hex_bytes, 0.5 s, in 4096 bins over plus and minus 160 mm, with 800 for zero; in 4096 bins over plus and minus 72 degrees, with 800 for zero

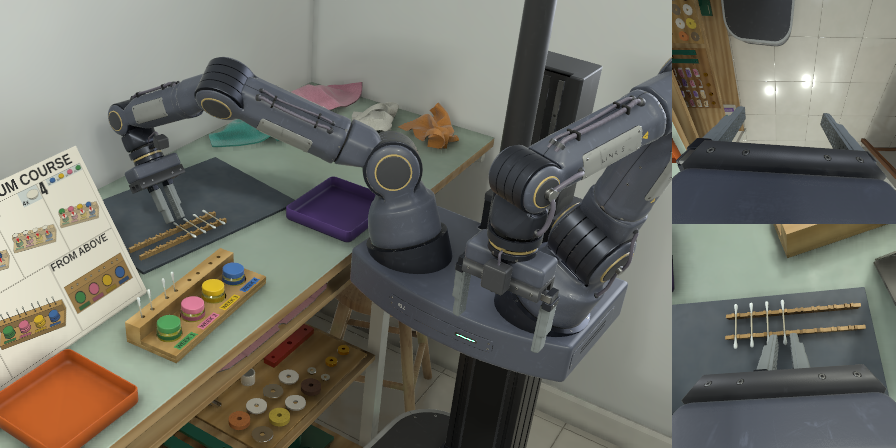R -292 939 1552, 43 80 -41, -69 0 -72, 17. L 258 713 933, 0 100 0, 79 0 -61, 110. Base. Camera 977, 3 52 85, 100 -5 0

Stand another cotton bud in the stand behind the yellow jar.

79D81187F800800800D84800800800800800800000800800800
